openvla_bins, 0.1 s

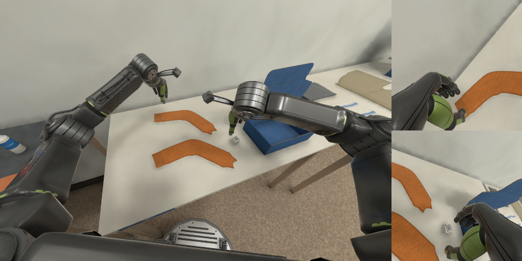R 142 -16 507, 1 67 74, 32 -71 63, 52, tips 15 15 124, 21 82 126, 4 84 125, -12 85 122, -27 87 109. L -156 -155 645, 0 67 75, 4 74 -67, 34, tips 16 -28 122, 21 -74 125, 4 -78 124, -12 -82 122, -27 -84 109. Base. Head 5 48. Camera 1354, 0 -67 -75

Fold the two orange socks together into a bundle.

118 124 137 129 133 133 160 128 128 128 128 128 128 128 128 128 128 128 128 128 128 128 122 127 134 128 126 126 142 128 128 128 128 128 128 128 128 128 128 128 128 128 128 128 128 128 128 128 128
